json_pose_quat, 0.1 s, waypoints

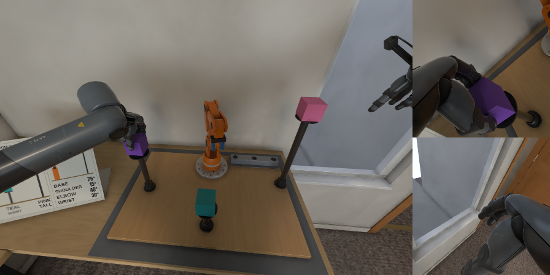R 611 -537 397, 28 9 -95, 31 -95 0, 82, tips 17 -3 124, 28 96 125, 6 96 125, -13 40 67. L 607 254 261, 1 13 -99, -100 7 0, 54, tips 17 -12 123, 27 -82 125, 6 -82 124, -13 -42 57. Base. Head 1 36. Camera 138 1 620, 81 1 -59, 1 -100 0
{"right": {"position": [0.611, -0.537, 0.397], "rotation": [0.023, -0.977, -0.154, -0.148], "gripper": 0.082, "thumb": [0.017, -0.003, 0.124], "index": [0.028, 0.096, 0.125], "middle": [0.006, 0.096, 0.125], "ring": [-0.013, 0.040, 0.067]}, "left": {"position": [0.607, 0.254, 0.261], "rotation": [0.046, -0.680, 0.730, 0.043], "gripper": 0.054, "thumb": [0.017, -0.012, 0.123], "index": [0.027, -0.082, 0.125], "middle": [0.006, -0.082, 0.124], "ring": [-0.013, -0.042, 0.057]}, "base": [0.000, 0.000, 0.000], "head": [0.011, 0.633]}

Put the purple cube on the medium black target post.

{"right": {"position": [0.611, -0.536, 0.397], "rotation": [0.024, -0.977, -0.149, -0.151], "index": [0.028, 0.095, 0.125], "ring": [-0.013, 0.040, 0.066]}, "left": {"position": [0.607, 0.252, 0.255], "gripper": 0.039, "thumb": [0.018, -0.022, 0.123], "index": [0.027, -0.075, 0.125], "middle": [0.006, -0.077, 0.124], "ring": [-0.013, -0.041, 0.057]}, "head": [0.029, 0.628]}
